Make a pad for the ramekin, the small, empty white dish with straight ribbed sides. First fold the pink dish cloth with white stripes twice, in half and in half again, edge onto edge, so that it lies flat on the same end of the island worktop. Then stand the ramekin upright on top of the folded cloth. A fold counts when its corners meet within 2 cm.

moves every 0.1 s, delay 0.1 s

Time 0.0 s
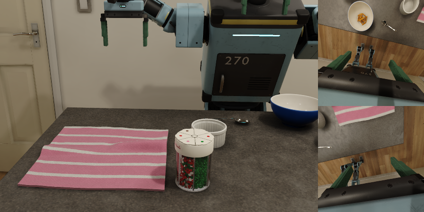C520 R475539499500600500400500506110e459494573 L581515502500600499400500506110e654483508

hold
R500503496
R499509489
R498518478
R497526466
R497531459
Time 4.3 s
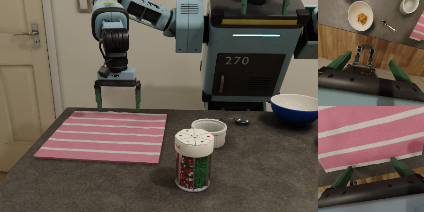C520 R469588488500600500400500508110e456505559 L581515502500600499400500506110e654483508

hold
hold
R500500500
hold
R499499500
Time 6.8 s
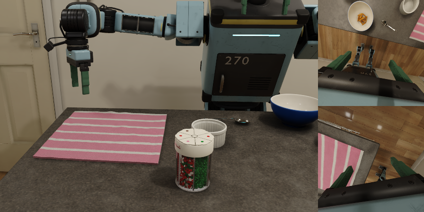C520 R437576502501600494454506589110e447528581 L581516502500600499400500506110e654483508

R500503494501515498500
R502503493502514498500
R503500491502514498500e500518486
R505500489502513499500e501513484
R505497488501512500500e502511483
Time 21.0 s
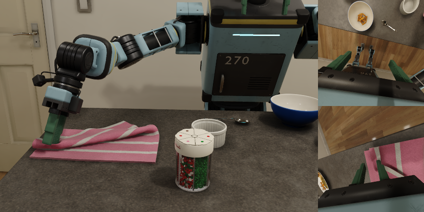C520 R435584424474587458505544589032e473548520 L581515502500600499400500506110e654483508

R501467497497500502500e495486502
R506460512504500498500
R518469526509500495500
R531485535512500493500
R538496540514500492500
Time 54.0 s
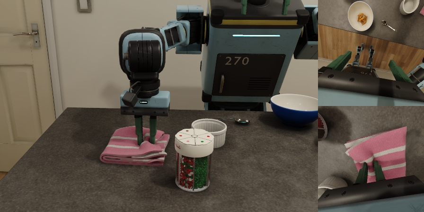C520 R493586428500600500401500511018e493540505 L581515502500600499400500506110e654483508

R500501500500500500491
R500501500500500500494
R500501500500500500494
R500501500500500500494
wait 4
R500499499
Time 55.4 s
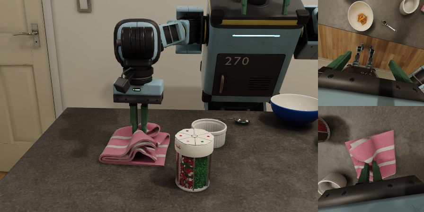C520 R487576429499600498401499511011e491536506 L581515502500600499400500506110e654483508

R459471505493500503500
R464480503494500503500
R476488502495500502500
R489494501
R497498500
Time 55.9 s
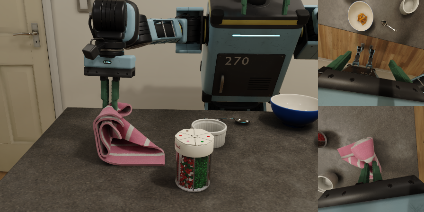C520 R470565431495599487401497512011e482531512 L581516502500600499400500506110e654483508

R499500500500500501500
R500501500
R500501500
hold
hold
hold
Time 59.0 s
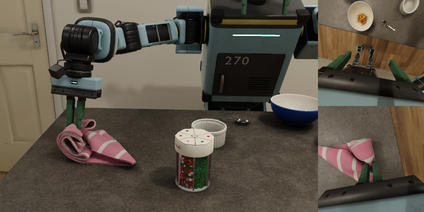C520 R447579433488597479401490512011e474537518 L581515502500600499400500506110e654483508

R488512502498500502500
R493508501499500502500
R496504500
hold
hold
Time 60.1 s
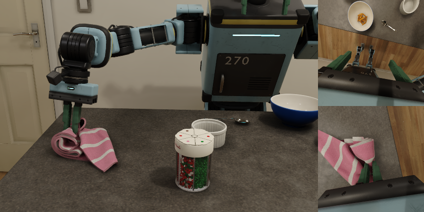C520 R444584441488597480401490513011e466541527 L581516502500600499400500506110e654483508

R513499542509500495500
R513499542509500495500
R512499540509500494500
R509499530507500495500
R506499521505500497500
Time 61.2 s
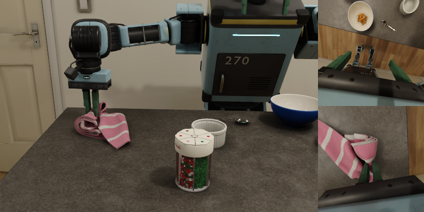C520 R452583468499600500401499512011e455541545 L581516502500600499400500506110e654483508

hold
hold
hold
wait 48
R500498500
R500485500
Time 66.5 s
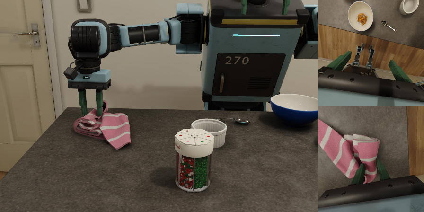C520 R452583468500600500401500512035e455541545 L581515502500600499400500506110e654483508

R501470498
R507462492500505500500
R515462483500512500500
R524468472500519500500e520485466
R529476465501523500500e527484461
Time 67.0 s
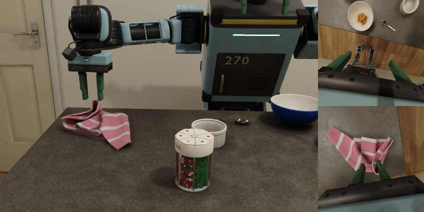C520 R455569465500600500402500520035e458537539 L581515502500600499400500506110e654483508

R528482466501523500500
R523487474500518500500
R513493485499510500500
R503497495
hold
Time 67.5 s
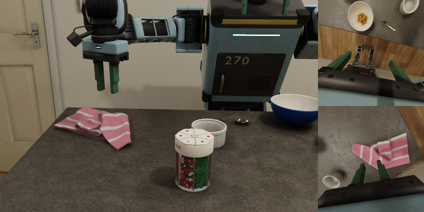C520 R468559450500600500415500552035e470530523 L581516502500600499400500506110e654483508

R500500500500500500500
hold
hold
R493503506500499500500
R486507513500498500500
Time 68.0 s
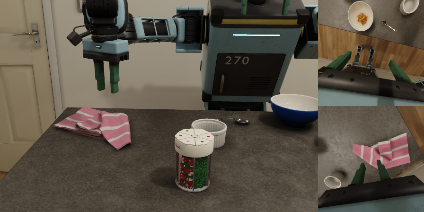C520 R468559450500600500415500552035e470530522 L581516502500600499400500506110e654483508

R476511521500496500500
R468514528500494500500
R464516532500493500500
R464517532500494500500
R465521530500495500500
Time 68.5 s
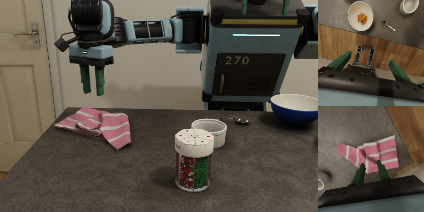C520 R454565462500600500411500545035e460535535 L581516502500600499400500506110e654483508

R469525526500495500500
R476533518e489505523
R484538511500498500500e493507515
R491534505
R495527502
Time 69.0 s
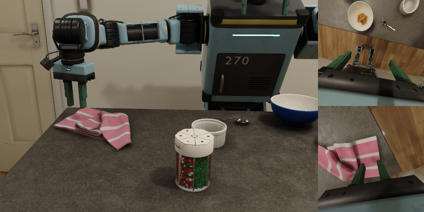C520 R440581474500600500408500538035e453539549 L581516502500600499400500506110e654483508

R498517500
R500510500
hold
R500502500
hold
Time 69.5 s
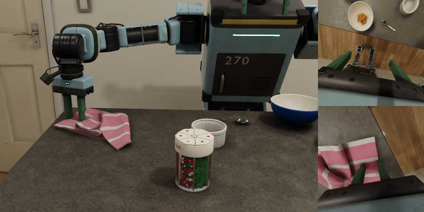C520 R439589474500600499408501538034e452542550 L581515502500600499400500506110e654483508

hold
R500502500501500500490
R500502500501500500490
R500502500500500500490
R500502500500500500490
R500502500500500500490
R500502500500500500493
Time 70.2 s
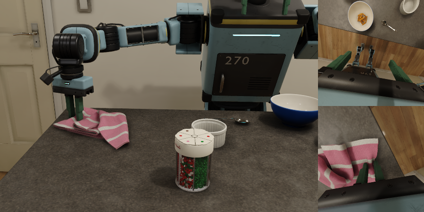C520 R439589474500600500408501538015e452542550 L581515502500600499400500506110e654483508

R500502500500500500493
hold
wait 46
R500501500
R503495499
R507487497
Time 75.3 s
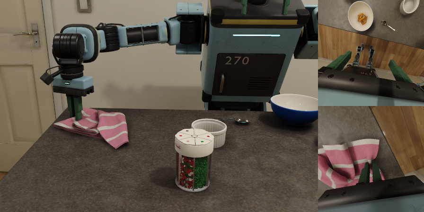C520 R439589474501600499408501538009e452542550 L581515502500600499400500506110e654483508

R515474492500499501500
R522465489499497501500
R526461487498497501500
R527460487499497500500
R527460486499497500500e509485482
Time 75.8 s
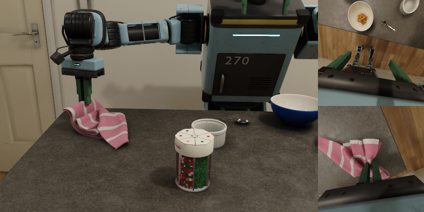C520 R449573469499600498406500535009e454539546 L581515502500600499400500506110e654483508

R528460485498496500500
R528462484498496500500
R528464483498496500500e514481479
R528465483498495501500e515476481 Le499499500
R529463482498495501500e517472482 Le501500500
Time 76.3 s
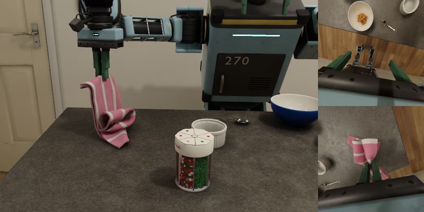C520 R464552460499600494404501528009e460530535 L581515502500600499400500506110e654483508

R529463482498494500500e520469482
R529463482497494500500e521468484
R529464482497494501500e524470484
R529463481497493501500e528473482
R529464481497492500500e531477481
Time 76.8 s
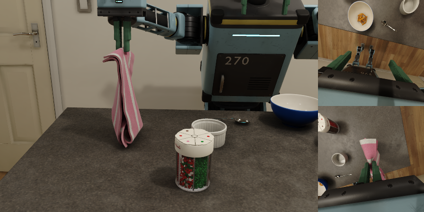C520 R478534452498599490402500519009e471514526 L581515502500600499400500506110e654483508

R528467483498492500500e533479482
R522475487498494500500e527484486
R514483491498496500500e519488491
R506493496
hold
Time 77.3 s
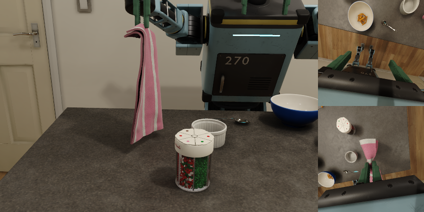C520 R491518443500599486400500506009e486504517 L581516502500600499400500506110e654483508

R500500499
hold
R500500500
hold
hold
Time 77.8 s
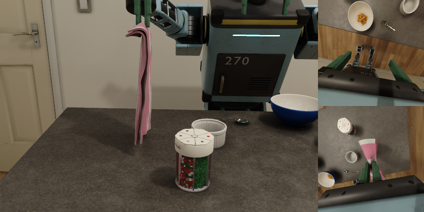C520 R491517443499599486400500506009e487503517 L581515502500600499400500506110e654483508

hold
hold
hold
hold
hold
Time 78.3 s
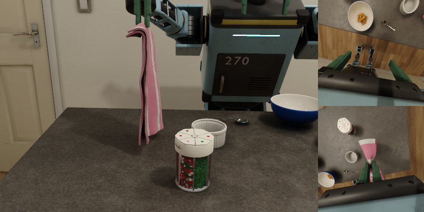C520 R491517443500599486400500506009e487503517 L581515502500600499400500506110e654483508

hold
hold
hold
hold
hold
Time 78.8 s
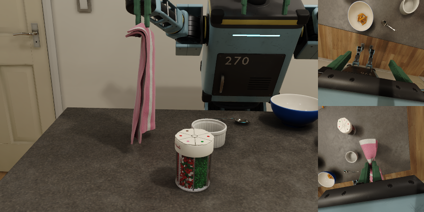C520 R491518443500599486400500506009e487503517 L581515502500600499400500506110e654483508

hold
hold
hold
hold
hold
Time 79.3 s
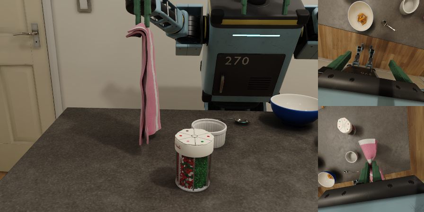C520 R491518443500599486400500506009e487503517 L581515502500600499400500506110e654483508

hold
hold
hold
hold
hold
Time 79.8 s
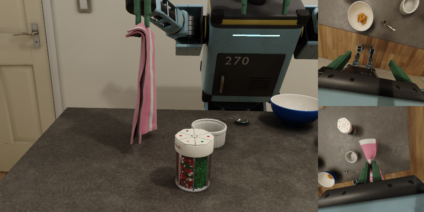C520 R491518443500599486400500506009e487503517 L581515502500600499400500506110e654483508

hold
hold
hold
hold
hold
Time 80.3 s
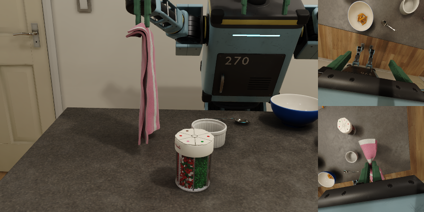C520 R491518443500599486400500506009e487503517 L581515502500600499400500506110e654483508

hold
hold
hold
hold
hold
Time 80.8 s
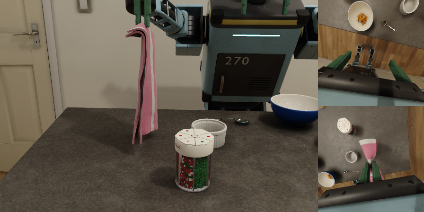C520 R491518443500599486400500506009e487503517 L581515502500600499400500506110e654483508

hold
hold
hold
R498504495501500501500
R496510490501500502500
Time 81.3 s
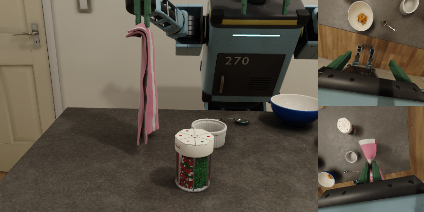C520 R491518443499599486400500506009e487503517 L581515502500600499400500506110e654483508

R492518486500500502500
R487524484500500502500
R482527488500500502500
R479527493
R476528497500500501500
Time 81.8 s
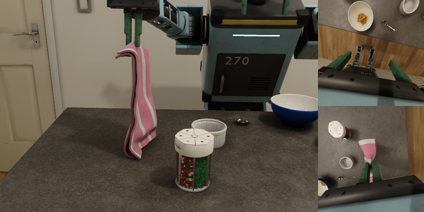C520 R484529436496599487400497507009e490507513 L581516502500600499400500506110e654483508

R475528499
R475527499500500501500
R476526500
R476526501
R474526501500500501500
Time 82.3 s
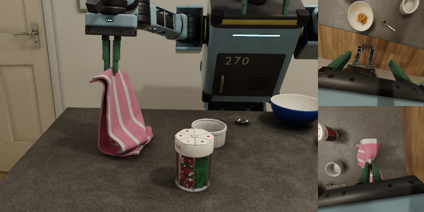C520 R471544436495599487400496507009e483516515 L581515502500600499400500506110e654483508

R473526501e492509503
R474526501500500501500
R473526502499500501500
R473525502498500502500
R473525502497500503500
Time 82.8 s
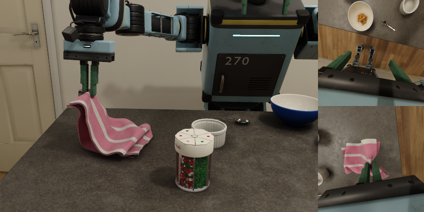C520 R456558437493599487400494507009e478522517 L581515502500600499400500506110e654483508

R474524501497500503500
R479518501497500502500
R486512501
R493506501499500501500
R498502500
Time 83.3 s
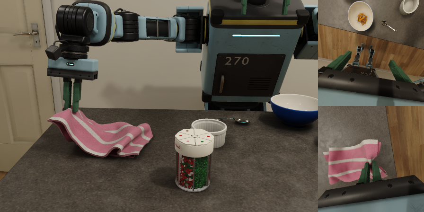C520 R446568437490598483401491507009e473528520 L581515502500600499400500506110e654483508

hold
hold
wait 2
R507492499
R516484499501500499500
R524475499502500498500
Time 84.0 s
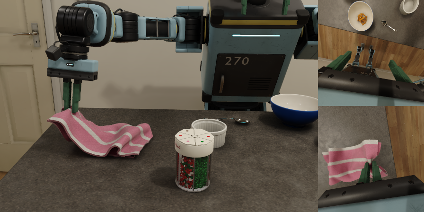C520 R446567437489598482401491507009e472528520 L581516502500600499400500506110e654483508

R530470498503500498500
R532466498503500498500
R532467498503500497500e517480493
R534467498e516480493
R534467498e515481494
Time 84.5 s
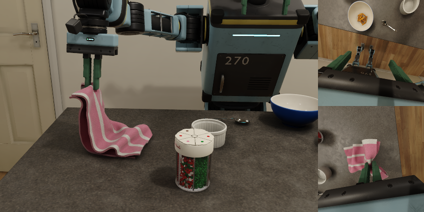C520 R462551436493599487400494507009e479520516 L581515502500600499400500506110e654483508

R534469499501500499500
R533466498
R527475498500500499500
R519482499
R510490499
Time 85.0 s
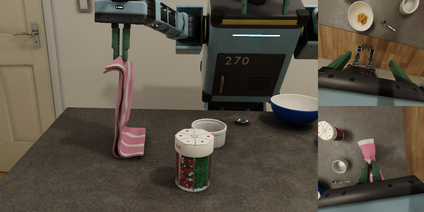C520 R479535435495599487400496507009e487511513 L581515502500600499400500506110e654483508

hold
hold
hold
hold
hold
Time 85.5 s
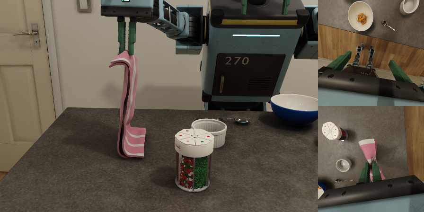C520 R482532435495599487400496507009e489509512 L581516502500600499400500506110e654483508

hold
hold
hold
hold
hold
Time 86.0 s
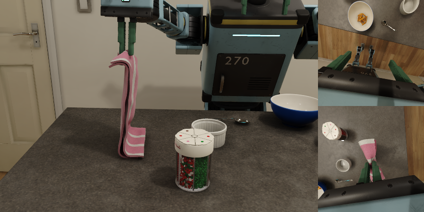C520 R482532435495599487400496507009e489509512 L581516502500600499400500506110e654483508

hold
hold
hold
hold
hold
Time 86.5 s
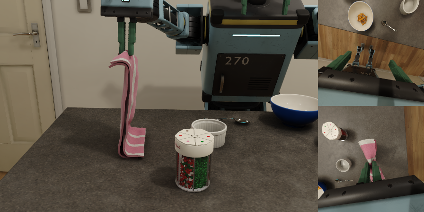C520 R482532435495599487400496507009e489509512 L581515502500600499400500506110e654483508

R495504501
R489509501
R480515501
R474519501
R472523501499500501500
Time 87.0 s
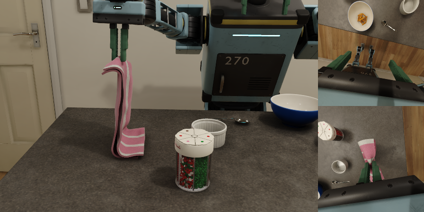C520 R475537435495599487400496507009e487511513 L581515502500600499400500506110e654483508

R472524502
R473524502499500501500
R473525502499500501500
R473525501499500502500
R473524501498500502500
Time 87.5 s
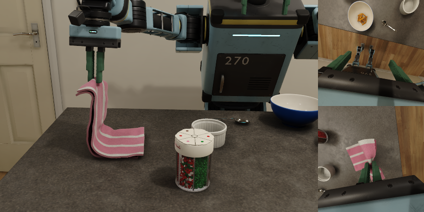C520 R460550437493599486400494507009e479519516 L581515502500600499400500506110e654483508

R474524502498500502500
R473524502497500502500e487509507
R474525501497500503500
R475524501497500503500
R480519501498500502500
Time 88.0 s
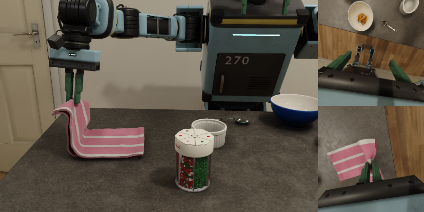C520 R446564437489598482401490507009e473525520 L581515502500600499400500506110e654483508

R487512501498500501500
R494506501
hold
hold
hold
hold
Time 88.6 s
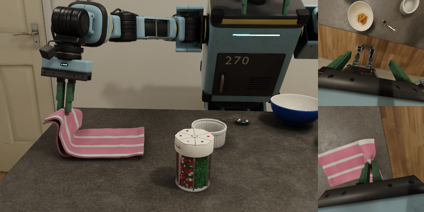C520 R441568438488597479401489507009e471528522 L581515502500600499400500506110e654483508

R507496498500499500500
R516492496501497500500
R527489495503495499500
R534491494504495498500
R536503496506496497500
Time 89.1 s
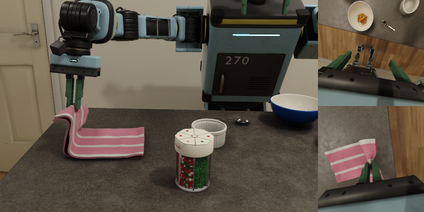C520 R450565436490598482401490502009e473527520 L581515502500600499400500506110e654483508

R535517499508498496500
R535525501510499495500
R533526501510500495500
R526521501508500496500
R519515501505500497500e509503494
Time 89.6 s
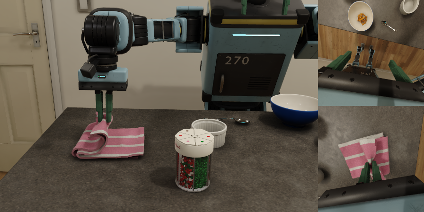C520 R468575435498600497400498499009e480530513 L581516502500600499400500506110e654483508

R510508501502500498500
hold
hold
hold
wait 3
R495494500499500500500
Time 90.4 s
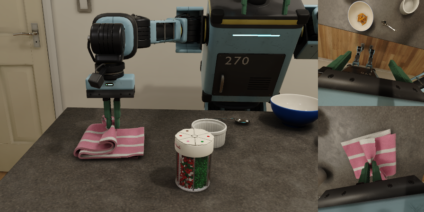C520 R472578435500600500400500498009e482531512 L581515502500600499400500506110e654483508

R489487499497500501500
R483480499495500502500
R479477499494500503500
R475476499493500504500
R473478499493500504500
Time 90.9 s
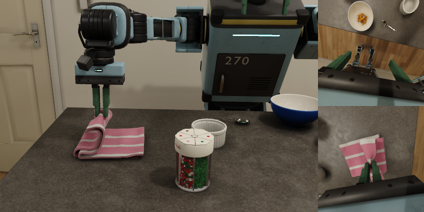C520 R464569435496600492400496499009e480528514 L581515502500600499400500506110e654483508

R477482499494500503500
R483488500496500502500
R492494500
R497498499
R500500499500500501500
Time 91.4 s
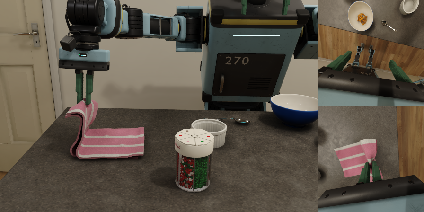C520 R455562435493599485400492499009e477525517 L581515502500600499400500506110e654483508

hold
hold
hold
R500500500
hold
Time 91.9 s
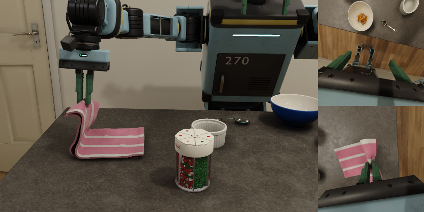C520 R455562435492598485400492499009e477525517 L581516502500600499400500506110e654483508

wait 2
R506504500502500499500
R513509500503500498500
R522515501505500497500
R527520502507500496500
R529525501508500496500
R526525500507500497500
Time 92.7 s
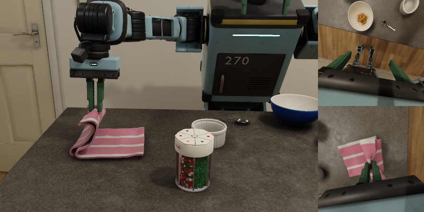C520 R463568435496600492400496499009e479528514 L581515502500600499400500506110e654483508

R519521501505500498500
R512515501503500498500
R506507501
hold
R500500500
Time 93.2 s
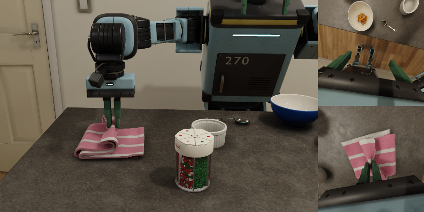C520 R472578435500600500400500499009e483532511 L581515502500600499400500506110e654483508

hold
R501501500
R508503500e498498501
R514506500
R513510501
R508514501
